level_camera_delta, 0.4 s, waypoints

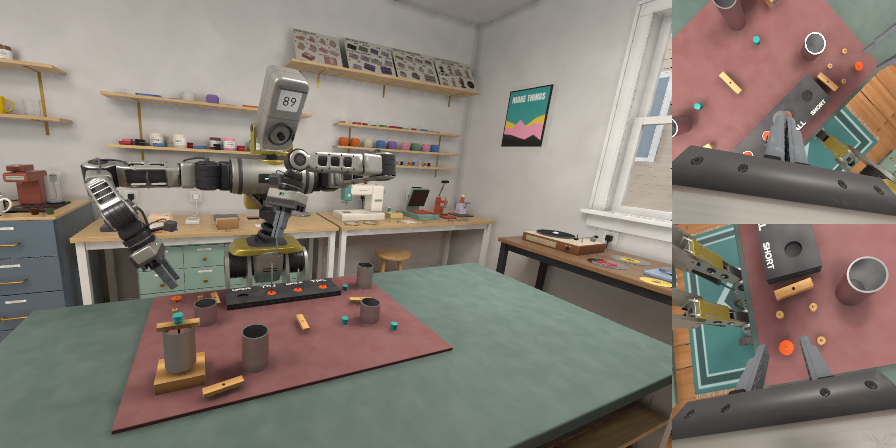R -419 356 778, 47 86 19, 39 0 -92, 43. L -148 221 818, -19 94 -28, -82 1 57, 2. Base. Camera 1269, 1 22 98, 100 -6 0

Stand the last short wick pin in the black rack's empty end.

R498501500500500500498 L432568513500504501498
